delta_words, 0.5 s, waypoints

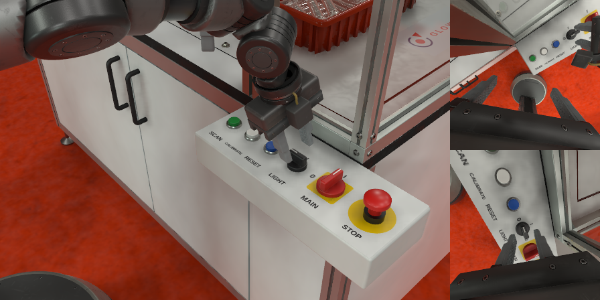R 99 527 641, 25 96 11, 78 -27 57, 37. L -35 387 793, 0 100 0, -7 0 -100, 110. Camera 573, -2 64 77, 100 3 0

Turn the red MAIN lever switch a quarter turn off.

R right 4 up 13 near 11 tipaway 5 cw 18 tipleft 2 L left 1
